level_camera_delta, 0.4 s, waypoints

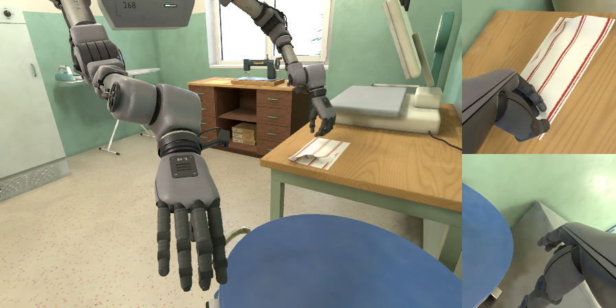R -51 263 287, -2 97 -25, 33 -23 -92, 96, tips 15 -12 123, 26 105 124, 5 106 125, -16 106 122, -40 102 103. L 324 337 1015, -16 96 25, -49 -29 82, 12, tips 15 -33 124, 22 -61 126, 5 -61 125, -12 -61 122, -31 -62 109. Base. Camera 1136, -2 38 92, 100 4 0

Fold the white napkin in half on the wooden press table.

R499500499500500500500 L444487369484515491501t500501500i500500500m500500500r500500499l500500500 B500500500
